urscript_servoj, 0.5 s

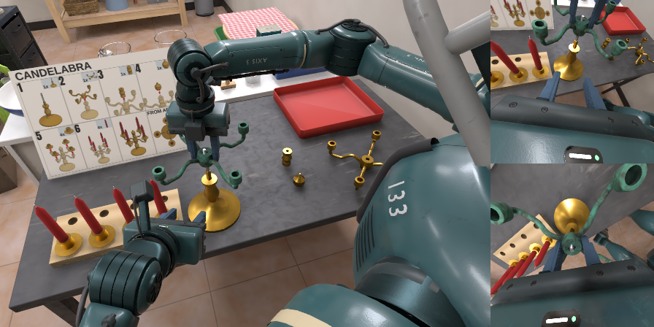R joints 93 5 -86 73 -88 95 -62, 490 32 197, 0 0 -100, -76 -65 0, 35. L joints 22 71 -28 138 71 -45 4, 397 151 186, 50 -65 -57, -79 -61 0, 44. Torso joints 381. Base. Camera 91 284 635, 52 -48 -71, -70 -72 -3
servoj([1.6307, 0.0915, -1.4960, 1.2795, -1.5385, 1.6653, -1.0845]) # right
rq_move(174) # right
servoj([0.3825, 1.2343, -0.4920, 2.4154, 1.2368, -0.7872, 0.0754]) # left
rq_move(152) # left
set_torso([0.381])
set_base([0.000, 0.000, 0.0000])

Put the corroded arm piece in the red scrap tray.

servoj([1.6545, 0.0880, -1.4806, 1.2710, -1.5216, 1.6888, -1.0865]) # right
rq_move(255) # right
servoj([0.3812, 1.2355, -0.4916, 2.4165, 1.2359, -0.7860, 0.0761]) # left
